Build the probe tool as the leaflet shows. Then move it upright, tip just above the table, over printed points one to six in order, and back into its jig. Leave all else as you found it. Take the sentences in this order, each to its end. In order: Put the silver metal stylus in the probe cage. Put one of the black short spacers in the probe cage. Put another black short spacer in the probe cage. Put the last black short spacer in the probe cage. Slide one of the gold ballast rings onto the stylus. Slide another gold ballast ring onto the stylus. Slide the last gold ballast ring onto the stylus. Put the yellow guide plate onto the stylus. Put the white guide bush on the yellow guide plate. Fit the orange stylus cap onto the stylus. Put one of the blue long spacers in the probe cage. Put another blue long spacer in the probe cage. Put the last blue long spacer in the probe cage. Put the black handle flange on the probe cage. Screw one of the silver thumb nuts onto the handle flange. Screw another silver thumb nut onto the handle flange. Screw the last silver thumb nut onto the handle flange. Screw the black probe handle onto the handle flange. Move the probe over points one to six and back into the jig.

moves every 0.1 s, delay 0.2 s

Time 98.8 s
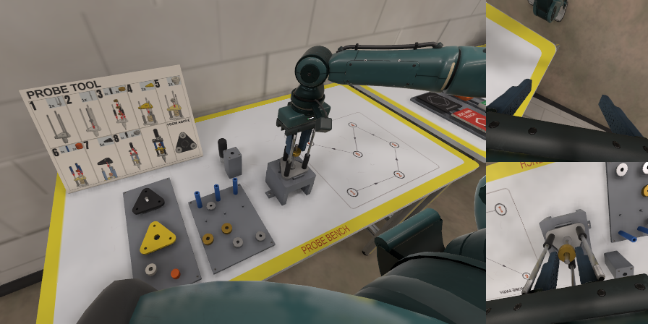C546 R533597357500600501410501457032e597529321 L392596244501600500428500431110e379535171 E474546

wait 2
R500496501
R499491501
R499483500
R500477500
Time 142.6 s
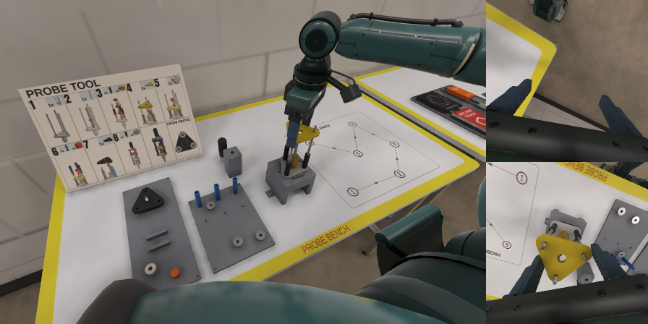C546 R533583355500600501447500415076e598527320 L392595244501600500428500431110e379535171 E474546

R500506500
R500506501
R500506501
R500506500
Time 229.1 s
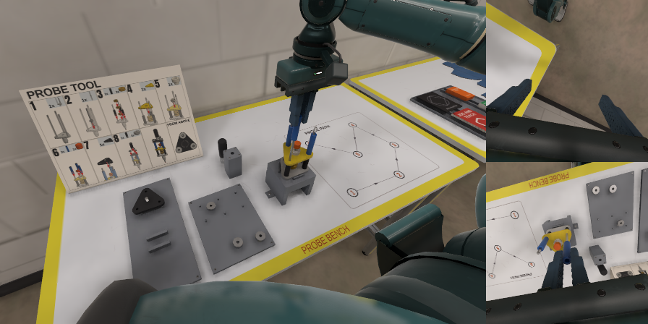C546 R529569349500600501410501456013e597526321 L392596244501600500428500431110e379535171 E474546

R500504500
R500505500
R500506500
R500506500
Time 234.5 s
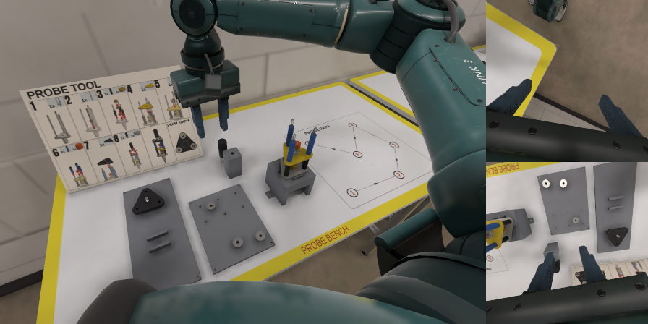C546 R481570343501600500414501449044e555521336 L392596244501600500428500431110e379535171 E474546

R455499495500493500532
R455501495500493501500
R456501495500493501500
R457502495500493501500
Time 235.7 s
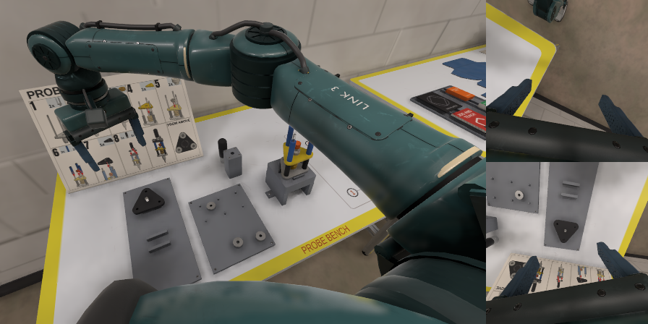C546 R433584337501600500433501425094e506529323 L392596244501600500428500431110e379535171 E474546

R500544501500494500500
R500543501500496500500
R500540500
R500533500
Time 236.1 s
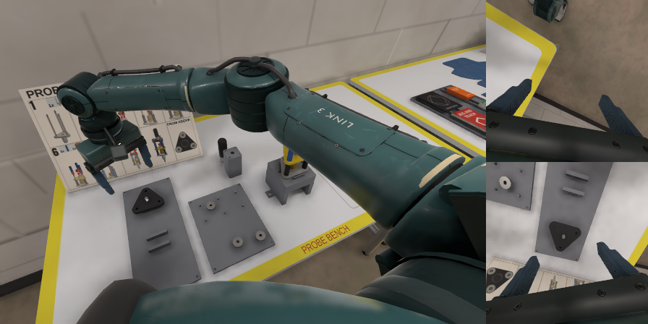C546 R432603337500600501441501419094e504539323 L392595244501600500428500431110e379535171 E474546

R500525500
R500517500
R500511500e498502497
R500505500
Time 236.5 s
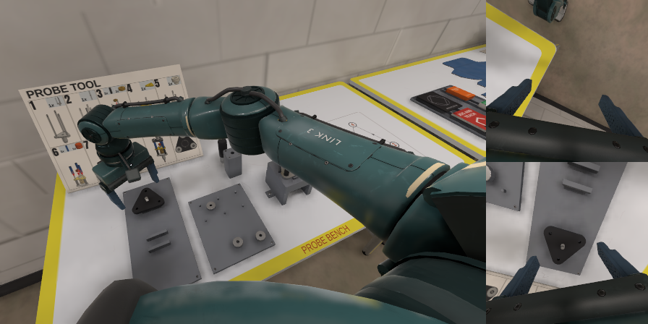C546 R432618337500600501442501418094e503547320 L392595244501600500428500431110e379535171 E474546

hold
hold
hold
hold
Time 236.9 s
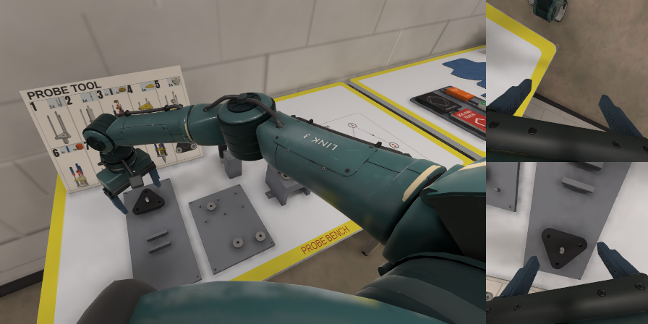C546 R432622337500600501442501418094e502548320 L392596244501600500428500431110e379535171 E474546

hold
R499501500
R499503500
R500505499
R500507500
R500509500
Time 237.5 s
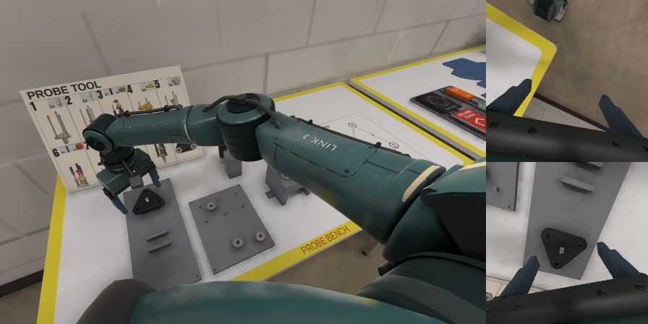C546 R432622337500600501442501418094e502549319 L392596244501600500428500431110e379535171 E474546

R500511500
R500511500
R500510500
R500509500
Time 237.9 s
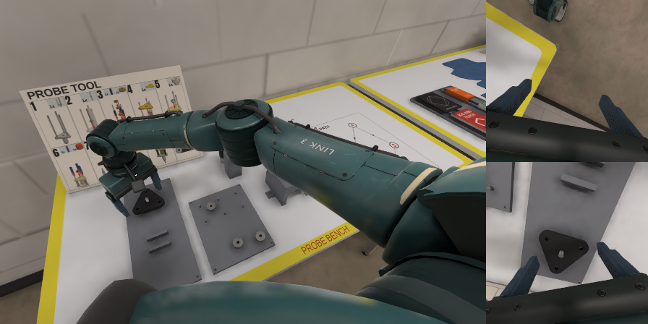C546 R432626337500600501442501418094e501551318 L392596244501600500428500431110e379535171 E474546

R500507500
R500504500
R500502500
hold
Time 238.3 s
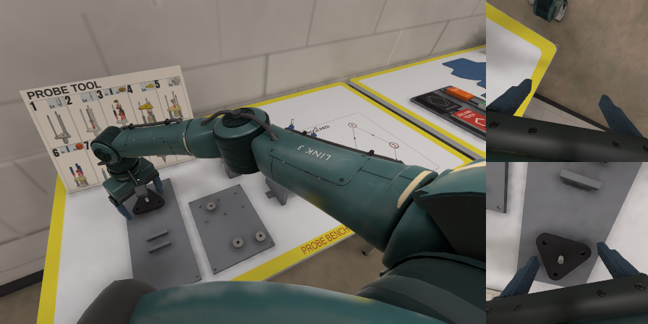C546 R432630337500600501442501418094e500553317 L392596244501600500428500431110e379535171 E474546

R500501500
R500501500500500500460
R500500500500500500460
R500500500500500500460
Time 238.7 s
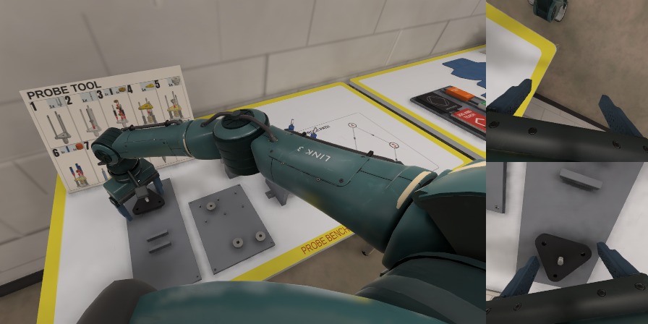C546 R432630337500600501442501418094e500554317 L392596244501600500428500431110e379535171 E474546

R500500500500500500460
R498499496499500501460
R498499496499500501490
R498499496499500500490
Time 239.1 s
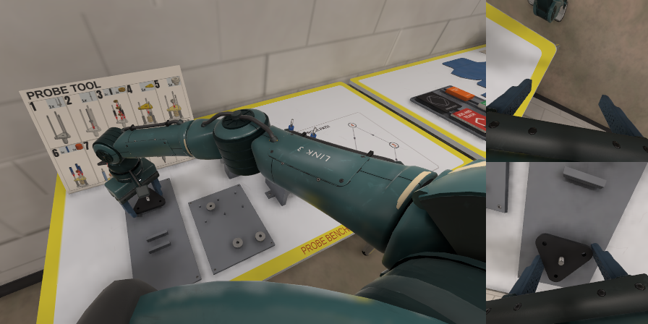C546 R432631338500600501442501418076e500554317 L392596244501600500428500431110e379535171 E474546

R498499496499500500490
hold
hold
hold
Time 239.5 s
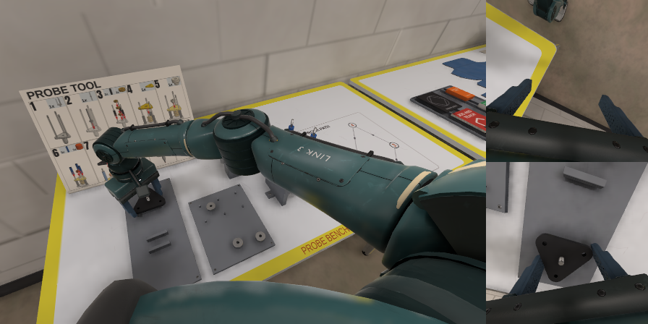C546 R432631338501600501442501419076e500554317 L392596244501600500428500431110e379535171 E474546

hold
R498496496
R498491496
R497483496
R499477499
R500470500
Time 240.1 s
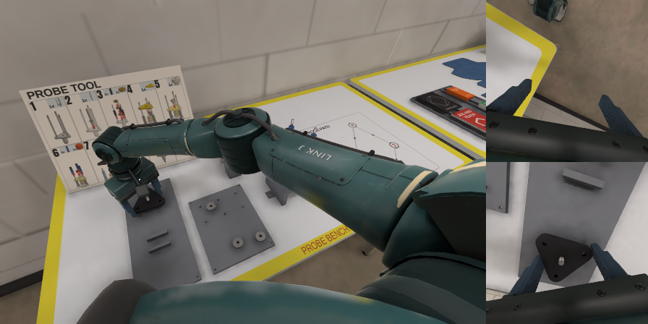C546 R432630337500600501442501419076e501553317 L392596244501600500428500431110e379535171 E474546

R500464500
R501460499e506475509
R501459499
R501457500
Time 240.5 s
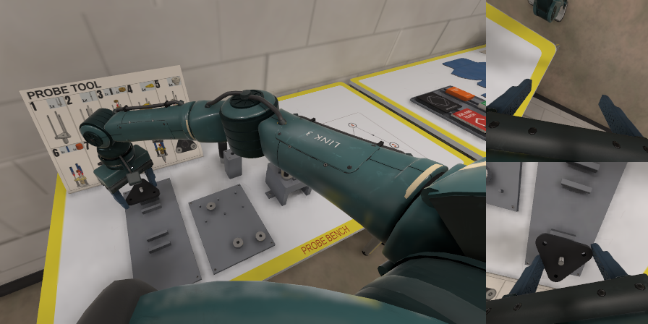C546 R432617337500600501442500419076e503547321 L392596244501600500428500431110e379535171 E474546

R501455500
R500455500
R500455500500499500500
R501456501e501475499
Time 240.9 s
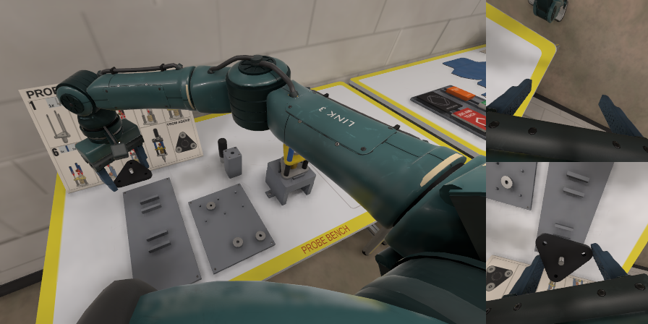C546 R432598337500600501442500419076e505536323 L392596244501600500428500431110e379535171 E474546

R504458502500499500500
R514462503
R525468504500499500500
R535479507500499500500
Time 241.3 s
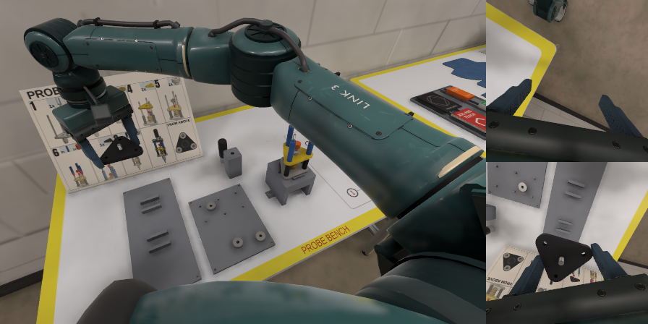C546 R433579337500600501443500418076e506526324 L392596244501600500428500431110e379535171 E474546

R540489507e540492517
R543497508499499499500
R544500508
R544501508500498500500
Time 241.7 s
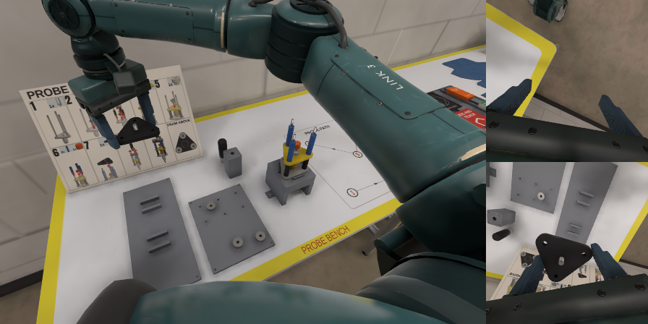C546 R446569340499600501444500417076e520521330 L392596244501600500428500431110e379535171 E474546

R543500508e543498507
R543499507
R543498506499499499500
R543498507
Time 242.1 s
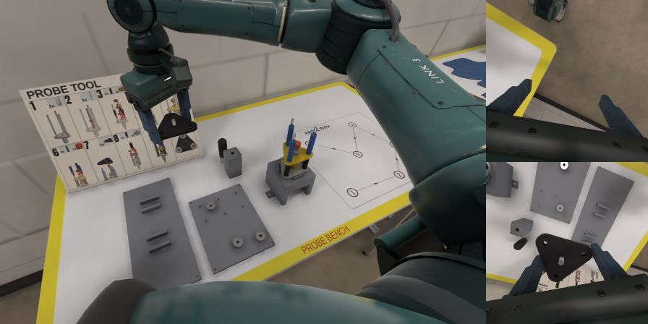C546 R465569343499600501446501416076e539520335 L392596244501600500428500431110e379535171 E474546

R543499508500499499500
R543500508500499499500
R544500508500499500500e540501493
R544500508500499500500
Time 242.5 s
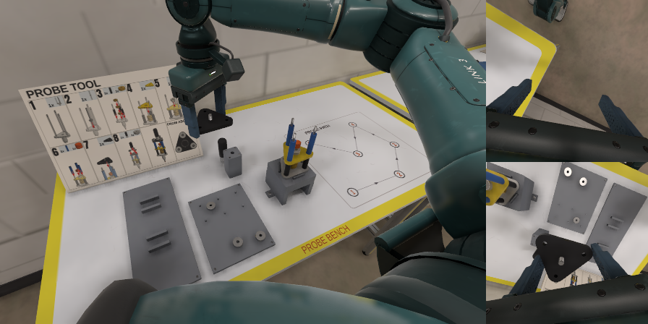C546 R484568347500600501447500415076e557521336 L392595244501600500428500431110e379535171 E474546

R544499507500499500500
R542500506
R541502506500499499500
R542502507
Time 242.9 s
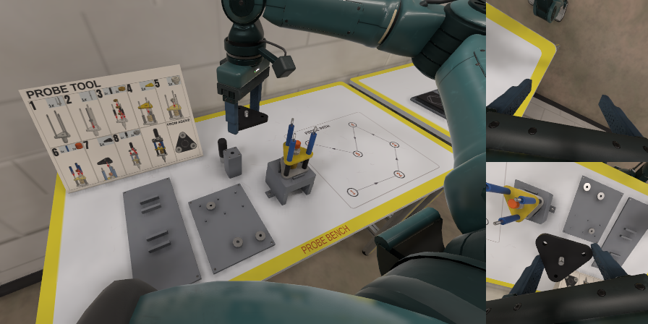C546 R503568350499600501448500414076e575523332 L392596244501600500428500431110e379535171 E474546

R542500507
R541500506e530502482
R536503505
R525509505
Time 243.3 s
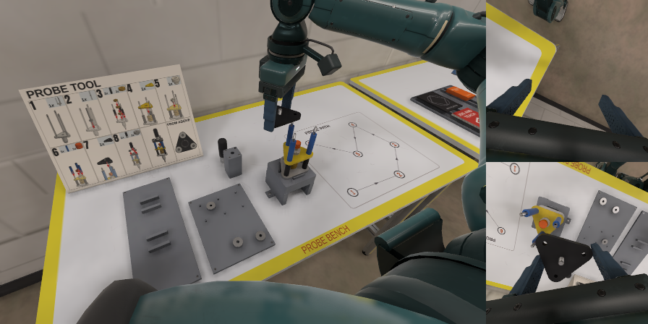C546 R521569353500600501449501414076e589526326 L392596244501600500428500431110e379535171 E474546

R513516503
R504514502
R500510501
R500505500
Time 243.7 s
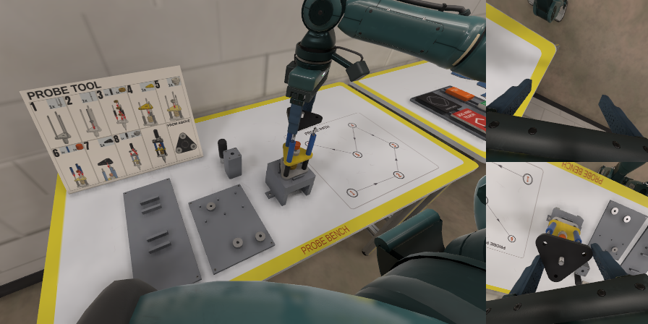C546 R532573355500600501449501414076e597528320 L392596244501600500428500431110e379535171 E474546

hold
hold
hold
R500499500500501500500
